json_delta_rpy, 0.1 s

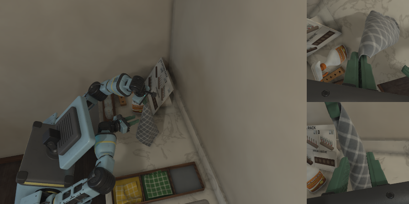R 520 195 339, 84 48 -25, 50 -87 0, 30. L 588 269 403, 21 26 -94, -64 -69 -33, 2. Base. Camera 512 -706 1396, 9 70 -71, 99 -12 1

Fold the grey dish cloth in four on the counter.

{"left": {"position": {"x": 0.6, "y": 0.4, "z": 0.0}, "rotation": {"roll": 1.5, "pitch": 0.9, "yaw": -3.2}, "grip": 0.00}}
